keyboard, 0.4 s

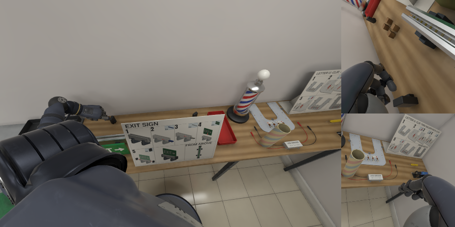R 546 337 50, 0 100 0, 56 0 83, 96, tips 15 -12 123, 21 106 124, 4 106 125, -13 107 122, -28 104 102. L -404 637 451, -1 95 31, -100 -1 -2, 22, tips 17 -21 107, 17 -73 108, 6 -43 74, -10 -40 66, -21 -39 59. Base. Head 34 52. Camera 725, 0 79 62, 100 0 0

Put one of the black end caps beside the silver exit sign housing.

L> d22 r2 w18 i6 e14 l1 z2 index -1 -1 0
